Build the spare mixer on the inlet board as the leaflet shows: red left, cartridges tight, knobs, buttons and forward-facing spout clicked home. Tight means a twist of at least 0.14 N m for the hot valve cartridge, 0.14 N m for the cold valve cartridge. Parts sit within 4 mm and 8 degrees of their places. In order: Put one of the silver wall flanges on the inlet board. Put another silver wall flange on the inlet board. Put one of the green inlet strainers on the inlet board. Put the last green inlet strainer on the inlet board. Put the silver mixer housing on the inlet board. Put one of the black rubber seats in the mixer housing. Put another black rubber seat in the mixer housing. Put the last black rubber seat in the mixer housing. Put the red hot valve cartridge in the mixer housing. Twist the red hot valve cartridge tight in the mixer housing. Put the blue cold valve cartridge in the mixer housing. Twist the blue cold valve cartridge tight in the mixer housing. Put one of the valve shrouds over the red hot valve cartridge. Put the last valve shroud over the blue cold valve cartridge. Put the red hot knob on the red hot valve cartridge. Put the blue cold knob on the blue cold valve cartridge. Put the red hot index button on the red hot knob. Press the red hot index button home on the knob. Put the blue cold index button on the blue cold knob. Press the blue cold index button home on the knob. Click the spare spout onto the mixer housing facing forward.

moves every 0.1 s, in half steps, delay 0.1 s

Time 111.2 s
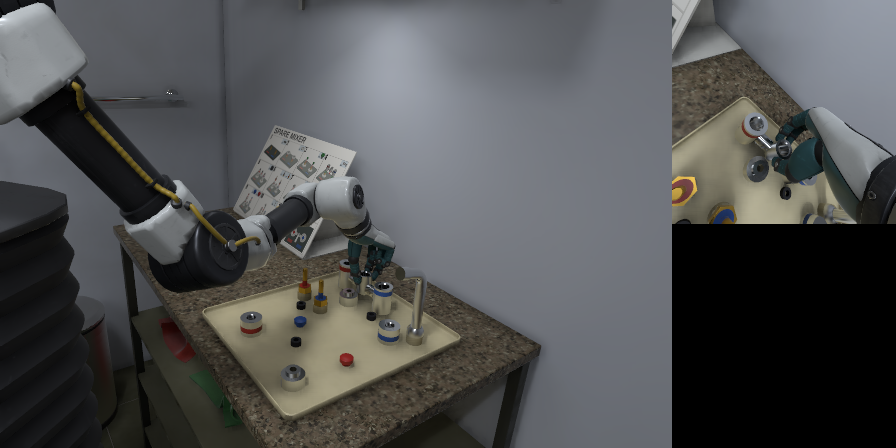C522 R523620474499600500570501572023t515528624i525565625m506566625r490541557l478541551e461572389

R463412524500516500500
R435426545500524500500r500502499
R414454562500532500500
R400478574500536500500
R397488575500534500500
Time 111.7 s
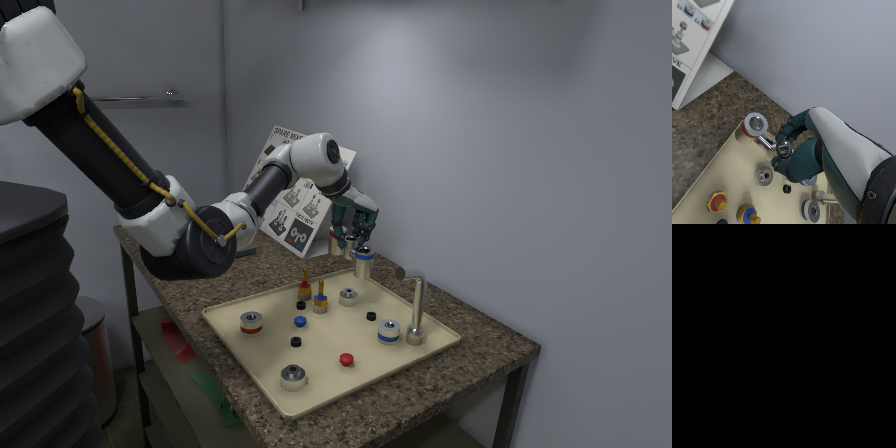C522 R512603482500600500581500558023t515528624i525565625m506566625r490543556l478542551e453572399

R405492567500528500500
R419492557500522500500
R438492542500516500500
R456492531500512500500
R473494516
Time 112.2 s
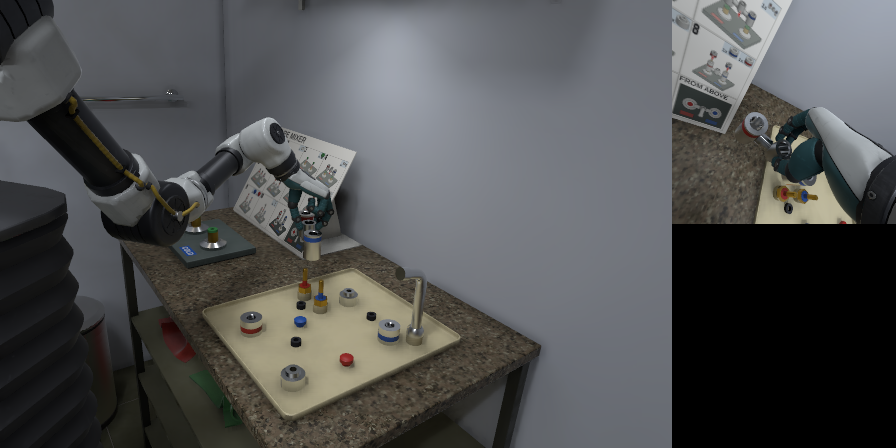C522 R490603499500600500593500537023t515528624i525565625m506566625r490543556l478542551e434569417

R487494506500502500500
hold
hold
hold
B500500505
